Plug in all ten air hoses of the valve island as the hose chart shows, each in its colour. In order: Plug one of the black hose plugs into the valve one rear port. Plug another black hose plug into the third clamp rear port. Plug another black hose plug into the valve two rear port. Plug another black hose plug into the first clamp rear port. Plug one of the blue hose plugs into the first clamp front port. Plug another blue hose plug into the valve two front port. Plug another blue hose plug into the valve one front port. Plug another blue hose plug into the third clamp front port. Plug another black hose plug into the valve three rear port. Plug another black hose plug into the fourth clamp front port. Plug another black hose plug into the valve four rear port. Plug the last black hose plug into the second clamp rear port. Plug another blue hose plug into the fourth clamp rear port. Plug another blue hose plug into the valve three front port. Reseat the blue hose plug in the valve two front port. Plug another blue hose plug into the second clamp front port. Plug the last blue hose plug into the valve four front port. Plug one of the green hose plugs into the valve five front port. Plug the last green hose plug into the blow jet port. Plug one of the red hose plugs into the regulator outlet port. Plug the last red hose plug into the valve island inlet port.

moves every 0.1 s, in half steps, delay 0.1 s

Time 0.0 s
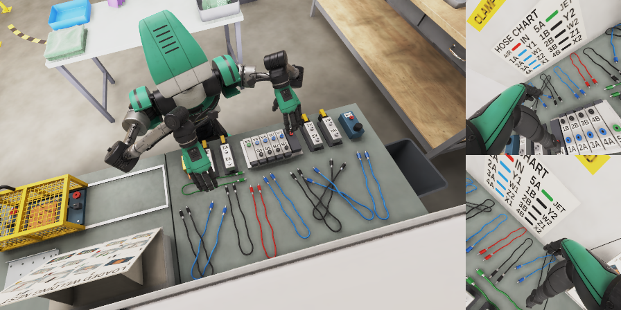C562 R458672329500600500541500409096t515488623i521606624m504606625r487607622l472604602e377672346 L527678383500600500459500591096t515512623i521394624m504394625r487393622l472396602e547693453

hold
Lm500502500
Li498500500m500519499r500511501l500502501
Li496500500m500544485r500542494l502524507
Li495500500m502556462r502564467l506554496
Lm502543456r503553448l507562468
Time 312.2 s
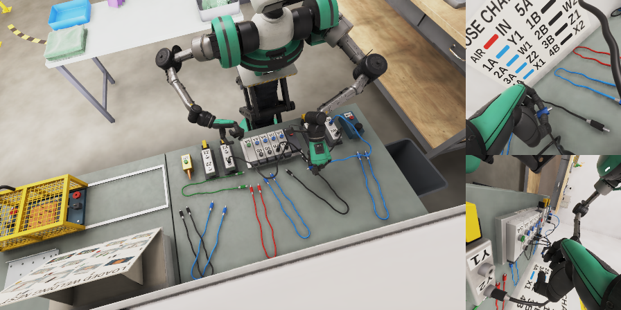C562 R481709378544546423587500550010t518529606i517565607m507543574r490540566l479539559e402675474 L559718349506598483492518598002t518466606i518442608m507455562r490457556l478458551e622671437

L508474529490528478500e530474518
L505476528492528479500
L502480528492530479500
L502486530492530479500
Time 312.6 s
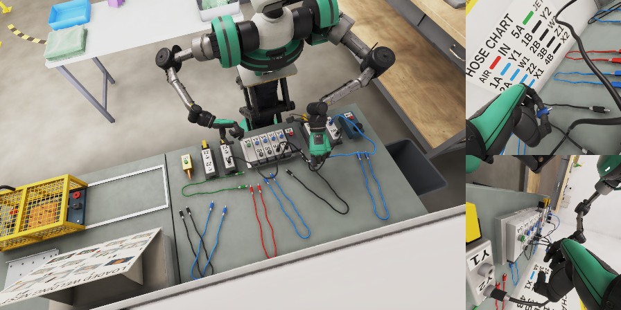C562 R481709378544546423587500550010t518529606i517565607m507543574r490540566l479539559e402675474 L561712354517595474515524596002t518466606i518442608m507455562r490457556l478458551e627666441

L502488530490528478500
L502492530490528478500
L500494532488528479500
L501496533485528479500
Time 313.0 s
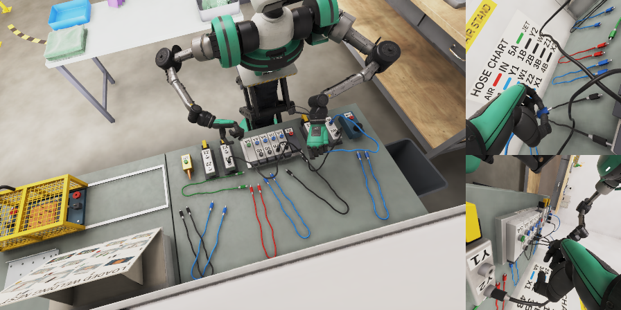C562 R481710378544546423587500550010t518529606i517565607m507543574r490540566l479539559e402675474 L562710360525589463538526589002t518466606i518442608m507455562r490457556l478458551e632665446

L501498533485526479500
L500500534485526479500
L501498536485526479500
L501498536485526479500
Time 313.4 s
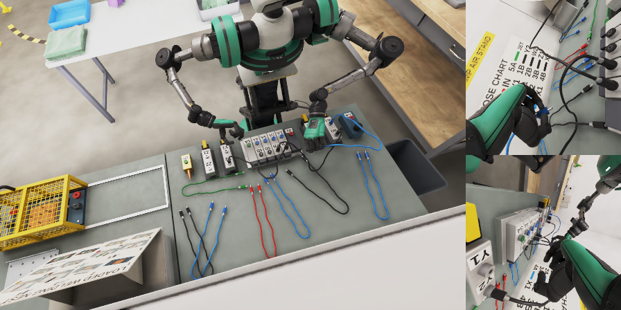C562 R481709378544546423587500550010t518529606i517565607m507543574r490540566l479539559e402675474 L562709366529580448558528577002t518466606i518442608m507455562r490457556l478458551e637664452

L501498536484526480500e521490530
L497500538484526480500
L496500539484526477500
L493500539484526477500
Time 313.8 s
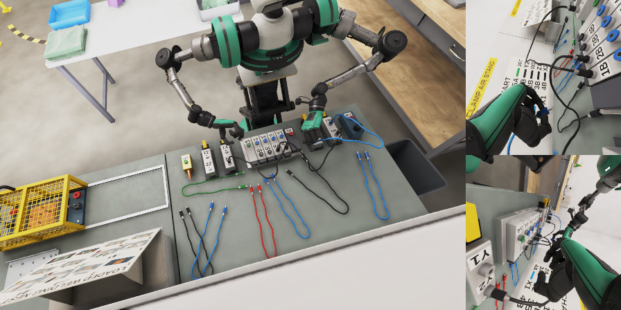C562 R481709378544546423587500550010t518529606i517565607m507543574r490540566l479539559e402675474 L561709373530569434574526562002t518466606i518442608m507455562r490457556l478458551e641663458

L491500540485526479500
L490502541484526480500t501485492i504516490
L485504542482526478500
L478506545481524479500
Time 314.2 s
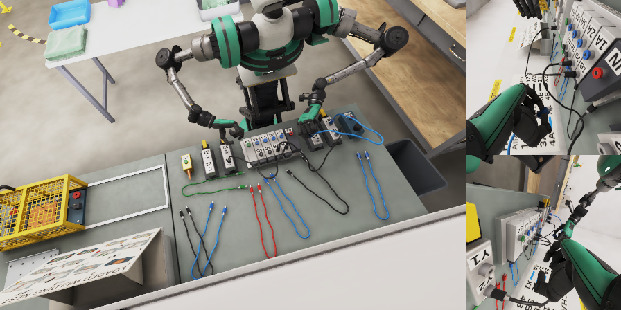C562 R481709378544546423587500550010t518529606i517565607m507543574r490540566l479539559e402675474 L560709381527557422587520544002t518466606i518443608m507455562r490457556l478458551e643663464

L467508550479524480500
L456510552476522480500e495522503
L449510550475522481500
L442510543476522483500
